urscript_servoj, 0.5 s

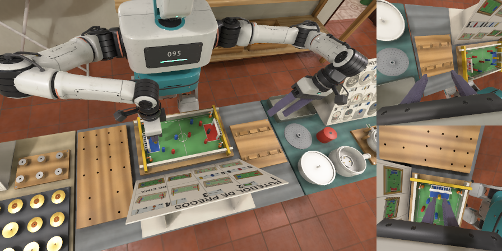R joints 119 36 -103 118 -67 83 -13, 363 -116 76, 0 1 -100, -100 -1 0, 20. L joints 99 78 -74 100 115 -105 30, 390 363 139, 0 -34 -94, 0 -94 34, 76. Torso joints 255. Base. Camera 672 -116 747, -43 18 -89, 23 97 8
servoj([2.0770, 0.6199, -1.8051, 2.0524, -1.1739, 1.4455, -0.2194]) # right
rq_move(215) # right
servoj([1.7269, 1.3623, -1.2891, 1.7415, 2.0091, -1.8332, 0.5208]) # left
rq_move(103) # left
set_torso([0.255])
set_base([0.000, 0.000, 0.0000])

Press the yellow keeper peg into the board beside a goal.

servoj([2.1240, 0.6478, -1.7180, 1.9745, -1.0897, 1.5801, -0.5619]) # right
rq_move(151) # right
